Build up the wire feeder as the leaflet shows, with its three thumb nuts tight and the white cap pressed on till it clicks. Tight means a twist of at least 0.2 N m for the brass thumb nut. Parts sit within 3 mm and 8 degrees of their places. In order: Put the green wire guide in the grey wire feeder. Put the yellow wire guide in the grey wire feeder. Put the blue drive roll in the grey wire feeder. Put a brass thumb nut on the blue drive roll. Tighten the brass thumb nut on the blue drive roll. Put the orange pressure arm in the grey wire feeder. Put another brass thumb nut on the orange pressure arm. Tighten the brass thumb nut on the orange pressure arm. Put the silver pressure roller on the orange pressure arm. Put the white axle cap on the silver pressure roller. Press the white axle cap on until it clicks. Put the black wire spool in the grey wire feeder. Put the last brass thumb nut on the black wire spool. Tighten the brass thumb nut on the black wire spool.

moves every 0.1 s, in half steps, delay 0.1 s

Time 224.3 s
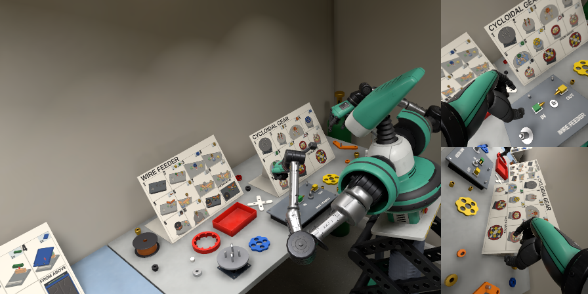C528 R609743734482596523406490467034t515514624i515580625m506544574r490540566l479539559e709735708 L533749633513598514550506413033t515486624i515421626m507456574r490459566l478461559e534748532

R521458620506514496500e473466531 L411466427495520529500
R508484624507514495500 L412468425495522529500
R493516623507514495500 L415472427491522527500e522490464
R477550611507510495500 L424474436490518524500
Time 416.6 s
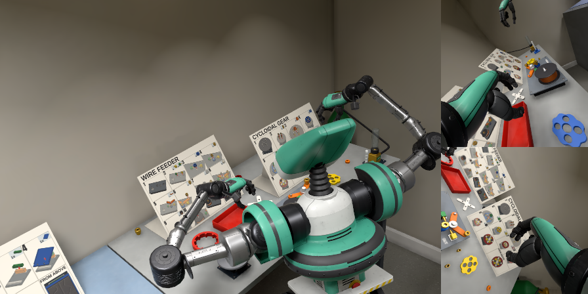C528 R585706671494595531406484531032t515523624i524570625m506570625r490540566l478539560e662714608 L486746604527592527448537423044t515481625i524422626m506422626r490460566l479461559e434730494

L373506473492462507500t502484496i499508498m500508497r500500498l500500499e535550448
L373506473492460507500t500498500i500504500m500504500r499500500l500500501e533540456
L370508474494460508500t500492499i500505500m500505500r500500499l501500500e530534461
L371506477495460506500t501480494i499512498m499511498r500500497l501500498
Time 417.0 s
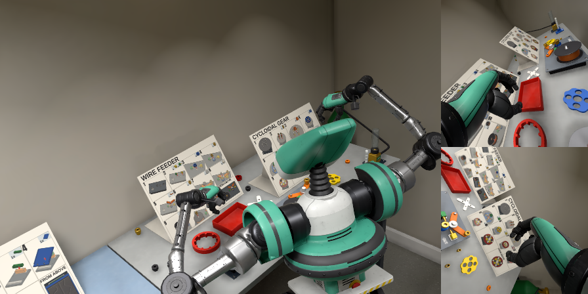C528 R585706671494595531406484531032t515523624i524570625m506570625r490540566l478539560e663714608 L460748598516595528470532410028t516472623i523430625m506430624r490460566l478461559e442739484

L372512479495462506500t500499500i500501500m500501500r501500500l501500500
L374512485496462507500t499510502i500497501m500497501r500500501l500500501
L380516490497462505500t499516504
L386518495497464505500e499492497
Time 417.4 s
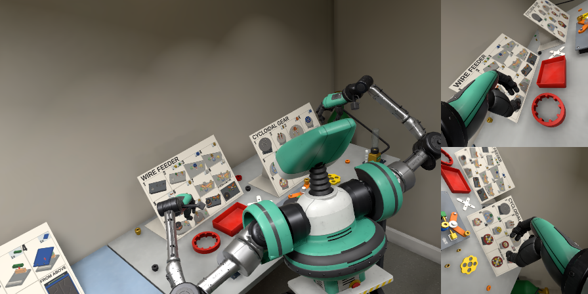C528 R585706671494595531406484531032t515523624i524570625m506570625r490540566l478539560e663714608 L433750594505596528495529404025t515471623i523432625m506431625r490460566l479461559e444742481

L392524502497466505500e492482503
L395528511497466505500e486478511
L396534520497468505500e480474517
L401534529498470504500
